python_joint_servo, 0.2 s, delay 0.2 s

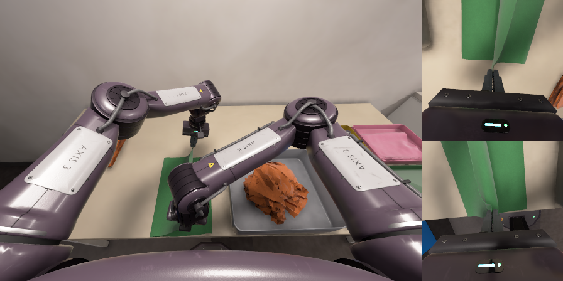R joints 87 1 -104 119 -72 -21 32, 260 78 116, 12 21 -97, -9 -97 -22, 2. L joints 94 -5 -125 46 -78 23 -35, 580 77 115, -8 21 -97, -8 97 22, 2. Torso joints 768. Base. Head 0 50. Camera 132 -14 678, 64 1 -77, 0 -100 -1
right.servo_j([1.510, 0.011, -1.822, 2.078, -1.252, -0.375, 0.553])
right.gripper.move(0.002)
left.servo_j([1.641, -0.080, -2.186, 0.806, -1.369, 0.403, -0.607])
left.gripper.move(0.002)
torso.move(0.768)
base.move(0.000, 0.000, 0.000)
head.move(0.001, 0.874)

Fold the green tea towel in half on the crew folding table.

right.servo_j([1.495, 0.039, -1.801, 2.123, -1.257, -0.411, 0.701])
right.gripper.move(0.000)
left.servo_j([1.674, -0.076, -2.216, 0.850, -1.353, 0.431, -0.439])
left.gripper.move(0.000)
torso.move(0.760)
